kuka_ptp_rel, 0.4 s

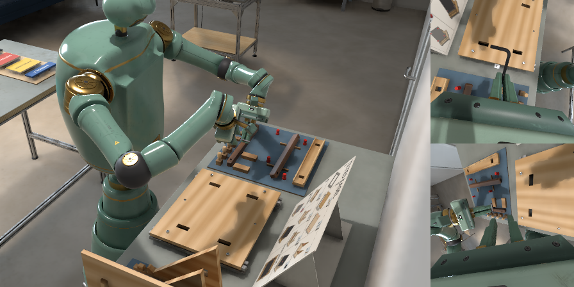R joints 78 41 -66 111 116 -85 92, 452 -61 264, 9 58 -81, 1 -82 -58, 24. L joints 57 34 -53 102 115 -100 -10, 453 80 166, -6 -54 -84, -99 10 0, 5. Torso joints 392. Base. Camera 753 -1193 1037, -25 79 -56, 95 32 2

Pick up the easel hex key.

R: PTP_REL {A1 -4.95, A2 -4.64, A3 0.90, A4 -1.57, A5 -5.40, A6 8.61, A7 1.09}
L: PTP_REL {A1 -1.54, A2 -1.78, A3 3.94, A4 -0.59, A5 3.13, A6 4.75, A7 -3.25}
L: GRIP(5.3)
